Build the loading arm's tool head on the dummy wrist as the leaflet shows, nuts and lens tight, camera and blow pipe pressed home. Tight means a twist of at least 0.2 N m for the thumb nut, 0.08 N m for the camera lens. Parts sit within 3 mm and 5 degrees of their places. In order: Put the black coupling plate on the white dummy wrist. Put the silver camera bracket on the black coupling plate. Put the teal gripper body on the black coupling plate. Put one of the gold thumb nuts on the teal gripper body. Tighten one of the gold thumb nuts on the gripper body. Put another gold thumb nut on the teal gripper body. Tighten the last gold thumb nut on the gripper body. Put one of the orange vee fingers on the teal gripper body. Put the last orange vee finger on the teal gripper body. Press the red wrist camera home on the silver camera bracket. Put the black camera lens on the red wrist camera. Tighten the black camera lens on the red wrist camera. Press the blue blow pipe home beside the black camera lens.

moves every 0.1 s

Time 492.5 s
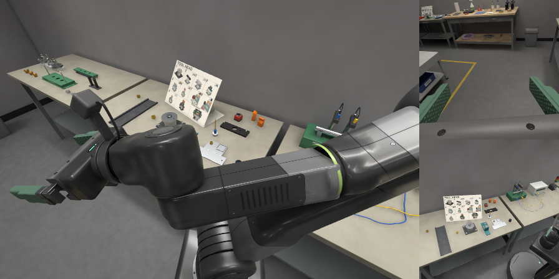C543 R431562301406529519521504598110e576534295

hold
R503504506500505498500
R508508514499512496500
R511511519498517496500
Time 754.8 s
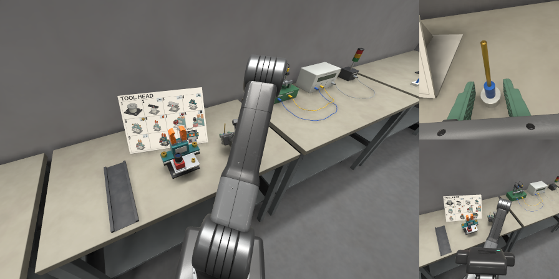C543 R518675447469550581593500536038e534555370

R497508506
R498505503
R499501501
R499500500
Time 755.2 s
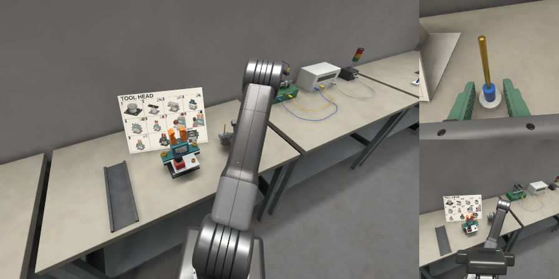C543 R517677449469550581593500535038e534558372

R499500499500501500462
hold
hold
hold
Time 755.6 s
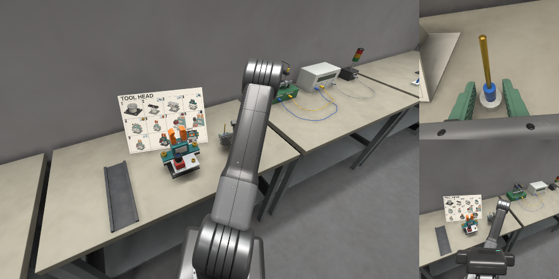C543 R517678449470550581594500535026e534558372

hold
hold
R500498499
R500495499
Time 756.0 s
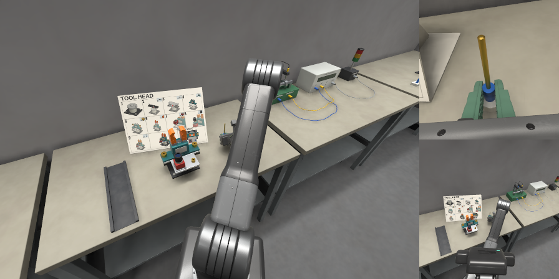C543 R517677449470550581594500535014e534558372

R500490499
R499483499
R499479499
R499485499
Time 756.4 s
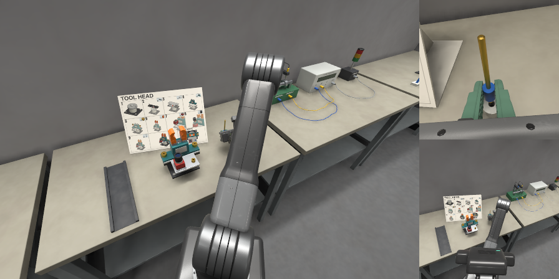C543 R517670449470550581594500535014e533553369

hold
R500499500
hold
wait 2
R500499499
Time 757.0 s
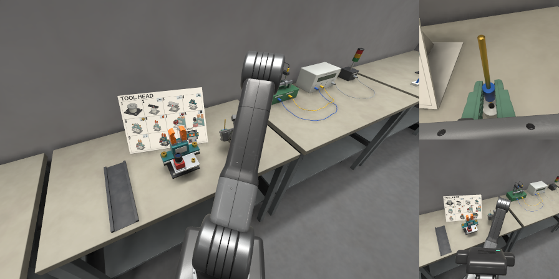C543 R517670449470550581594500535014e532552368

R501499499
hold
hold
hold
R493480490500497500500
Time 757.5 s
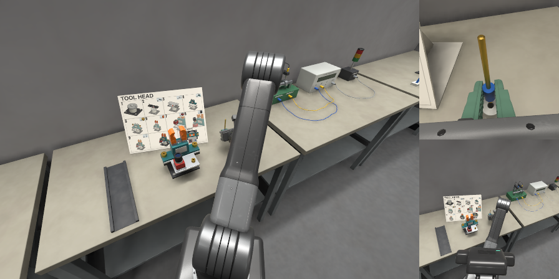C543 R518670449470550581594500535014e532552368

R486462479500494500500
R481454471500493500500
R479458467500493500500
R475465463500492500500
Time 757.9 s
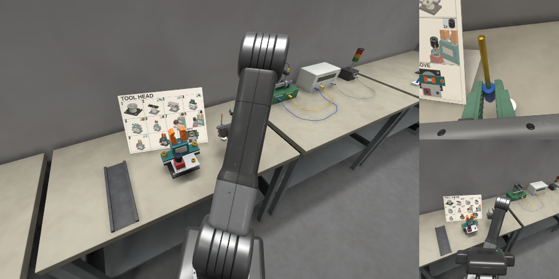C543 R511653438463550578590500543014e527537355

R472474457500492500500
R469483454500492500500
R468491451500492500500
R468497450500492500500
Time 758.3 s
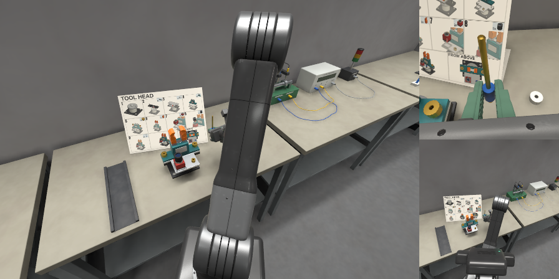C543 R498645419454550574585499553014e522527343

R468499450500492500500
R468500450500492501500
R469502452500492501500
R473505458500493500500
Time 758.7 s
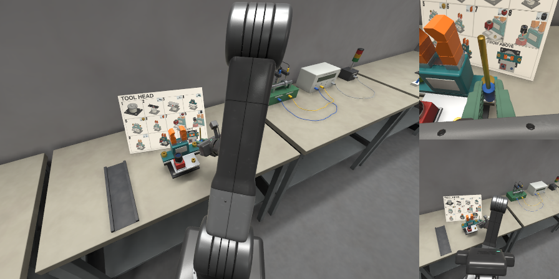C543 R485645398447550568579500562014e518523339

R478508465500494500500
R487513479500496500500
R495515491
R499510497
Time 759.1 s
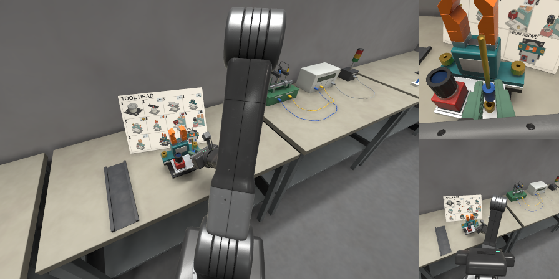C543 R479650389443550565575499566014e519527344

R500503499
hold
hold
R499501499
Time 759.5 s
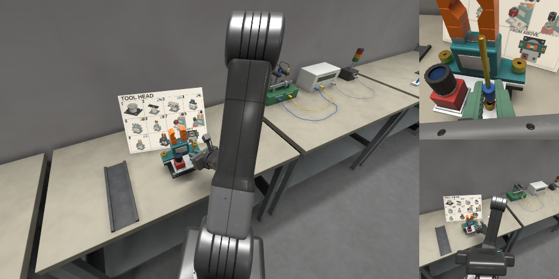C543 R479651389443550565575499566014e519527345

R498501498499500501500
R498501498
R499501499500500500500
R500502500
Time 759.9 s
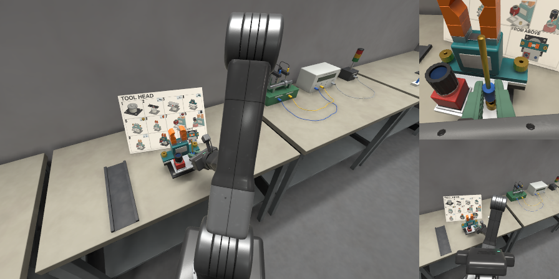C543 R478652388442550565575500566014e519528346

R500502499
R500502499
R500502499
R500502499
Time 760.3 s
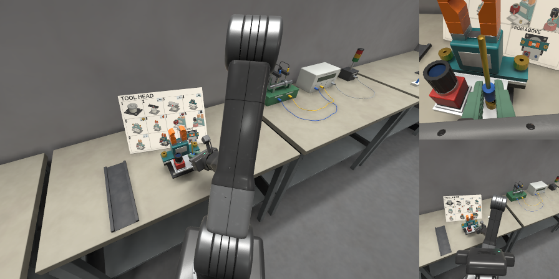C543 R478653388442550565575500566014e519529347

R500503499
hold
hold
hold
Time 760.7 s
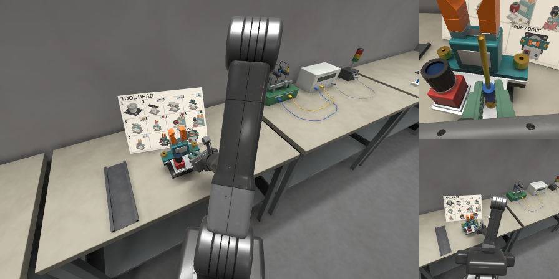C543 R479654388443550565575500566014e520530349

R500502499
R500505499
R499506500
R498506500
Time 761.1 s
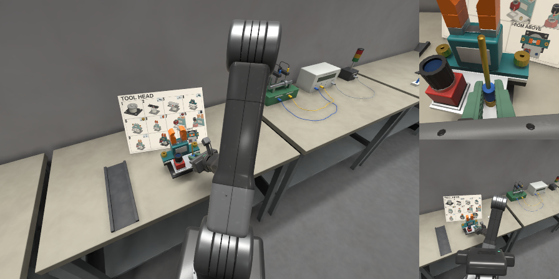C543 R478655388442550565575500566014e520532351

R498507501
R497508502
R497508502
R496508503
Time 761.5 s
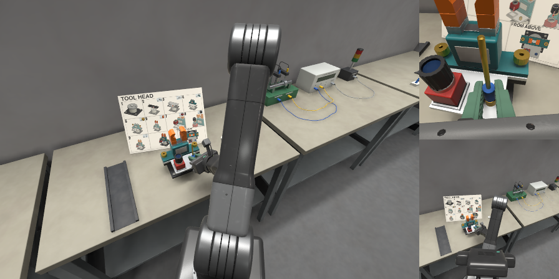C543 R478656389442549566575500566014e521534354

hold
R496507503
R497504502
R497501501
R498499501
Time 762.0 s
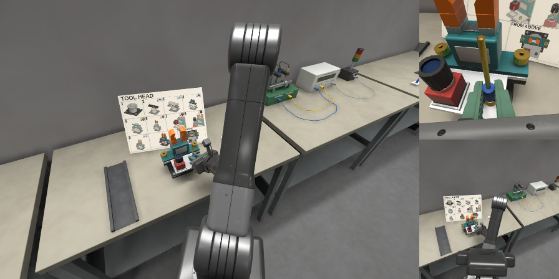C543 R479656388442549565575500566014e521533352

R498498500
R499497499
R499496499
hold
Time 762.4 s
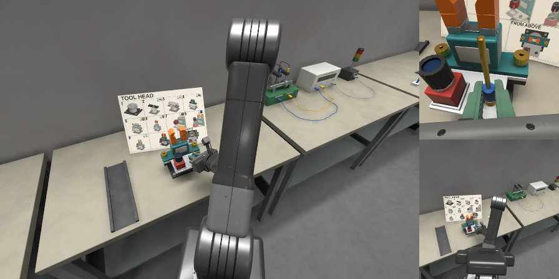C543 R479655388443551564575500566014e520531350

hold
R499497498501500501510
R499499498
hold
R501497498
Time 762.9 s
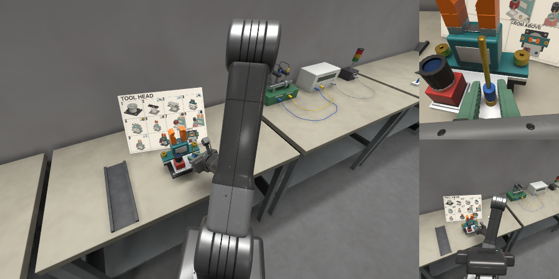C543 R478655388443551565575500566024e520531350

R507487492
R514476483501500500540
R518466475501500500540
R520463473500500500540
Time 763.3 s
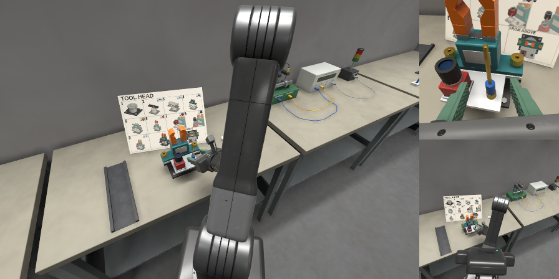C543 R484646382443550565575500566065e521523337

R518463471500500500535
R516465471
R514469474
R511476478
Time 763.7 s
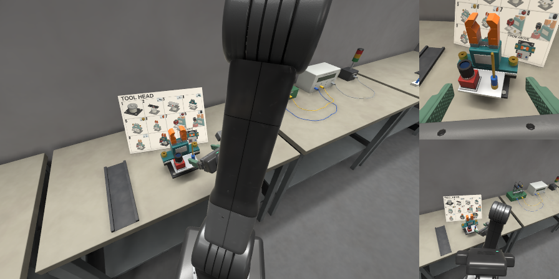C543 R491631371443550565575500566100e516511308

R506486488
hold
R500500501
hold
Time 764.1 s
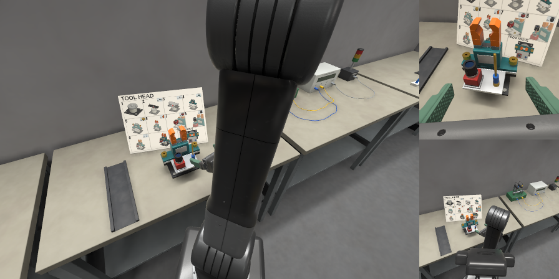C543 R493628368443550565575500566100e513510300

hold
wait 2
R500500501
hold
hold
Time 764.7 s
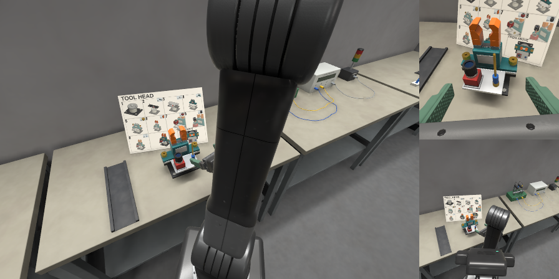C543 R493628368443550565575500566100e513510300

hold
hold
hold
hold
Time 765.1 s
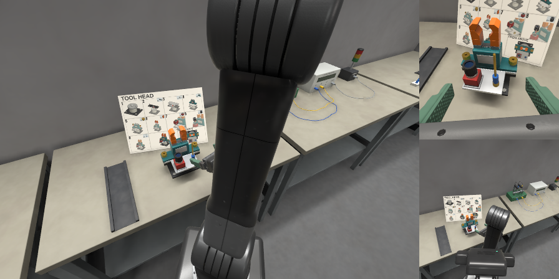C543 R493628368443550565575500566100e513510300

hold
hold
hold
hold
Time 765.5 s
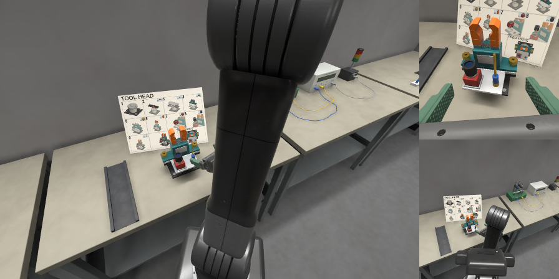C543 R493628368443550565575500566100e513510300

done
